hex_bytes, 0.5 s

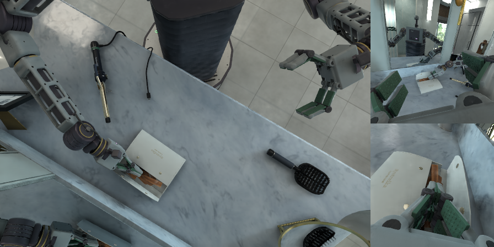R -175 906 -80, 65 57 -50, -58 -5 -81, 0. L 249 561 127, -88 7 -47, -46 -41 79, 112. Camera 944, 0 100 10, 100 0 0

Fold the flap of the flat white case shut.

8938927876F7801796FFF8008037FF800800800000
